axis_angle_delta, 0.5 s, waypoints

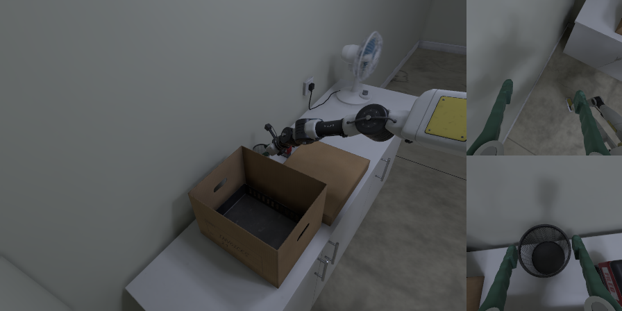R 626 -921 62, 50 -47 -73, -69 -73 -1, 110. L 392 369 525, 40 -8 -91, -42 -90 -11, 124. Camera 748 120 1018, 1 -74 -67, -99 9 -11

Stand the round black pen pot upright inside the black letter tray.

right position: 0.0 0.1 0.0; rotation: -0.91 -0.42 0.03 0.7; gripper: 7.2
left position: 0.0 0.0 0.0
